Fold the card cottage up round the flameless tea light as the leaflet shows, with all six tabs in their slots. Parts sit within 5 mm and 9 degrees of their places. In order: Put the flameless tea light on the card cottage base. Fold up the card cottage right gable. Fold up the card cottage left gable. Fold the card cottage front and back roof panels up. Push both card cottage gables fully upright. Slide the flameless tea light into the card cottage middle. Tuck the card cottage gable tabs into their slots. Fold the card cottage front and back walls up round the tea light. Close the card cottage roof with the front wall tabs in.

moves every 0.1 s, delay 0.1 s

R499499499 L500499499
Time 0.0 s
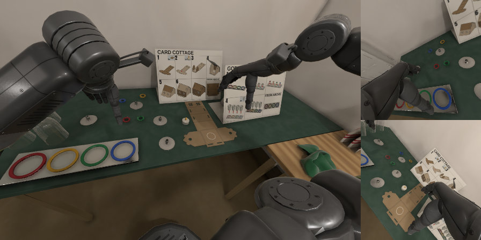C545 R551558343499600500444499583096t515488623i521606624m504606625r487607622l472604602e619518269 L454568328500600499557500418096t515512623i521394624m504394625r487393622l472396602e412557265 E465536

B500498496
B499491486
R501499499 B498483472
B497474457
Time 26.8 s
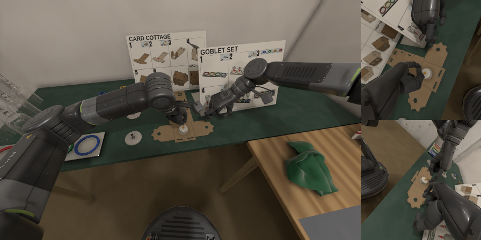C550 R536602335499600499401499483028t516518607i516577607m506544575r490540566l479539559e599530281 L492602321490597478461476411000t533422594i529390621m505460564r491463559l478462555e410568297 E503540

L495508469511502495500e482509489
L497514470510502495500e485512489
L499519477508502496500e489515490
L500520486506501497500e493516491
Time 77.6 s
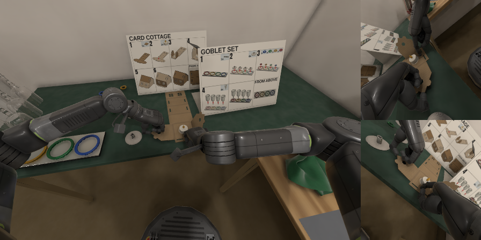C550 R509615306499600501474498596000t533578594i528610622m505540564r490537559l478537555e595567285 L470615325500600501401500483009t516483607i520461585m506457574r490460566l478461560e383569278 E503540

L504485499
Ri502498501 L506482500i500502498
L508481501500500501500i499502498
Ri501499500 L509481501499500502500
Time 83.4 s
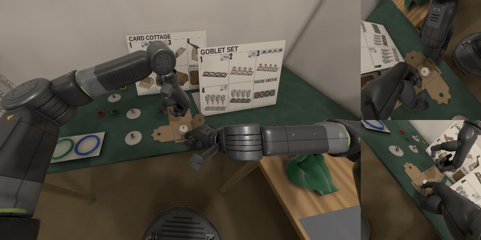C550 R513605300499600500451499587000t533575599i528610622m505539567r490537559l478537555e604560280 L488592329460591495409459488009t516482607i521459596m506457574r490460566l478461560e415549301 E503540

Rt487426522i496496502m501559554r500501504l501500502 Li500497503
Rt486444507m501557535l501501504 Li500497503
Rt490465495m501538509 Li500497503
Rm501519500r500500502 Li500497503
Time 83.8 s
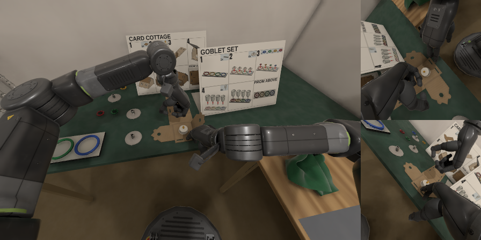C550 R513605300499600500451499587084t519501627i524605625m506593626r490538563l479538557e604560280 L488592329460591495409459488011t516482607i521455599m506457574r490460566l478461560e415549301 E503540

Rm500510499r500501501 Li500497503
Rr500501501l500501501 Li500497503
Rr500501501 Li500497503
R500499499500498499500t500511502i500495501m500495500r500501502 L498499499i500497503
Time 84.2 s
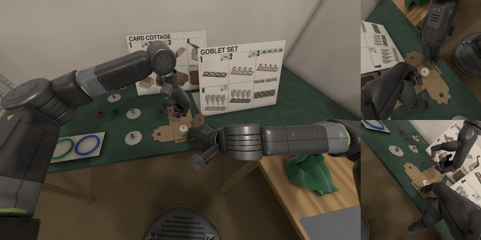C550 R513605300499600500451499587096t515489623i524605625m506606625r490539564l479539559e604560280 L488592329460591495409459488013t516482607i521452603m506457574r490460566l478461560e415549301 E503540

R501498500502496498500t500516502i500490501m500489500 L494499500500501499500i500496503
R502498501503492498500t500517501i500489500m500487500 L489500500500502498500i500496503
R504497501505489497500t500512500m500488500 L484500499500502497500i500496503
R505497501506486496500t500512500i500493499m500488500 L480500498500503497500i500496503
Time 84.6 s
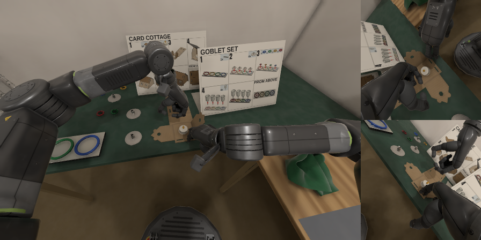C550 R513605300500600502447498585077t515503625i524594626m506596625r490540566l478539560e605559279 L486592329461592496409460489015t516482607i521448607m506457574r490460566l478461560e413550300 E503540

R505497500506486495500t500508500i500489500m500488500 L479500499500503497500i500496503
R505497501506486495500t500507500i500488500m500488500 L479501500500503496500i500496502
R505496502506485495500i500488500m500494500 L479502500500503496500i500496502
R504496502506485496500t500503500i500495500m500495500 L479503499500503496500i500496502
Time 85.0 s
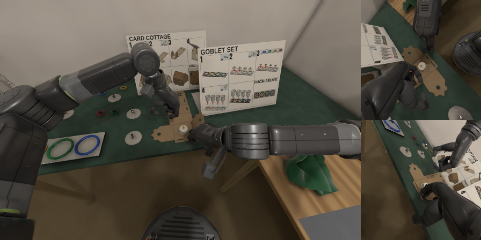C550 R516604302505599511432496573053t515514624i524582626m506581625r490540566l478539560e608558277 L479592329465594497407465492018t516482607i521443610m506457574r490460566l478461560e406552297 E503540

R504497502506485496500t500503500i500496500m500497500 L479502499500504497500i500496502
R504497502506486496500t500501500m500499500 L480502500500503497500i500496502e482502489
R503497503506486495500t500508499i500494499m500496499r500500499l501500499 L480502501500503497500i500496502
R503496503506486496500t500501500i500499500m500499500r500501500l501500500 L480503501501503497500i500496502
